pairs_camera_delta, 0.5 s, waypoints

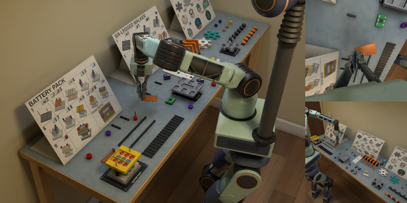R -51 -36 1780, -1 79 62, 100 4 -4, 2. Base. Camera 1173, 1 -79 -61

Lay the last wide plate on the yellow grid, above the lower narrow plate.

position x=-51 y=+99 z=-170 rotation rx=-0.7 ry=+12.4 rz=+9.3 grip=-2 | base forward=+0 left=+0 turn_left=+0.0
